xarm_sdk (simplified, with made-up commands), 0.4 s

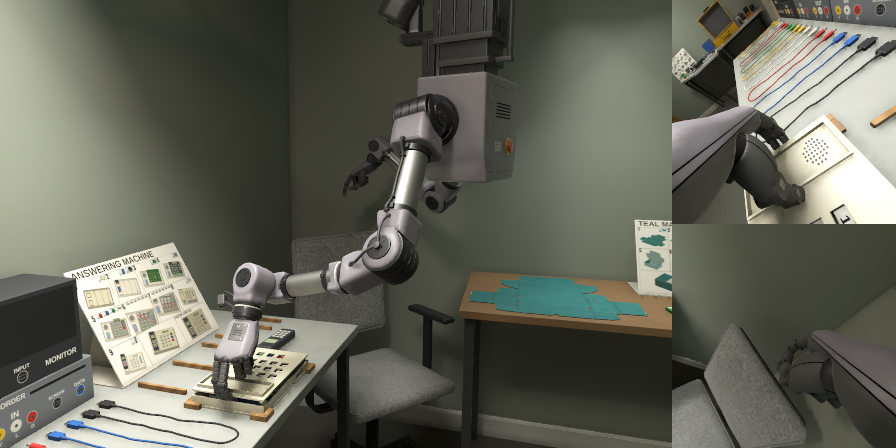R 592 -425 369, 0 0 -100, 100 0 0, 0, tips 33 78 94, 26 110 121, 5 40 64, -11 37 59, -27 36 54. L 299 583 49, 3 -13 -99, 26 -96 13, 60, tips 15 -8 125, 24 -84 125, 5 -84 125, -12 -42 56, -28 -40 51. Base. Camera -462 1321 543, 55 -82 -14, -83 -55 -1
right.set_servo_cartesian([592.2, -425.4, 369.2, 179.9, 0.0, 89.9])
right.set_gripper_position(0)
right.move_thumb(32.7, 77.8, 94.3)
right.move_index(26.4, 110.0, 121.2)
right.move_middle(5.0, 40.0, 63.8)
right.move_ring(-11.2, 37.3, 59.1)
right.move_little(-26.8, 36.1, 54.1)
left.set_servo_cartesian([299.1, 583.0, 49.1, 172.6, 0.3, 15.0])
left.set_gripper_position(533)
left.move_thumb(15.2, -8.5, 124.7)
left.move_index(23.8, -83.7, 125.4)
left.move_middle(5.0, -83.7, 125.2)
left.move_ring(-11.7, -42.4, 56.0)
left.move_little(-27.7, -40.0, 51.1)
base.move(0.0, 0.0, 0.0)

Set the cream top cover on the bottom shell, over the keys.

right.set_servo_cartesian([592.2, -425.0, 369.0, 179.9, -0.1, 90.0])
right.move_thumb(32.6, 77.8, 94.3)
right.move_index(26.7, 110.0, 121.2)
right.move_middle(5.0, 40.0, 63.7)
right.move_ring(-11.0, 37.4, 59.0)
right.move_little(-26.6, 36.2, 54.0)
left.set_servo_cartesian([299.3, 583.1, 42.7, 172.5, 0.2, 15.0])
left.set_gripper_position(402)
left.move_thumb(18.2, -42.3, 118.6)
left.move_index(22.8, -68.7, 123.7)
left.move_middle(5.0, -67.8, 122.0)
left.move_ring(-11.6, -42.4, 56.0)
left.move_little(-27.4, -39.7, 51.4)
base.move(0.1, 0.1, 0.0)
